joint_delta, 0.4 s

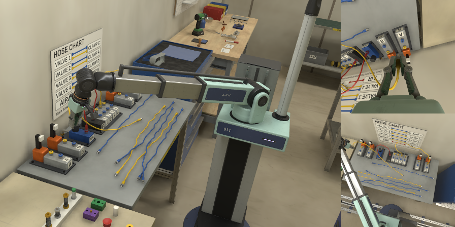R joints 48 98 174 181 -16 -89 58, 569 -667 248, -9 -30 -95, 95 -30 0, 11. Torso joints 706. Base. Camera 1712 34 1020, -86 -22 -46, -30 94 12

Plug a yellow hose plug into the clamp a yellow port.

R516426501501411724392489 B500500500
